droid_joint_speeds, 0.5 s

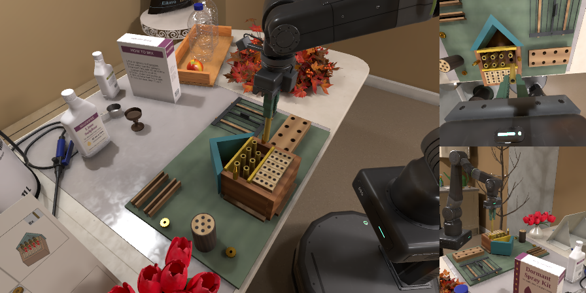R joints 12 19 88 0 73 27, 462 -150 253, -1 0 -100, -62 -78 1, 14. Torso joints 380. Camera 610 354 671, -3 -69 -73, -100 7 -2

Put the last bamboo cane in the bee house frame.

[-0.02, 0.15, 0.16, 0.00, -0.32, 0.02, 0.93, 0.000]
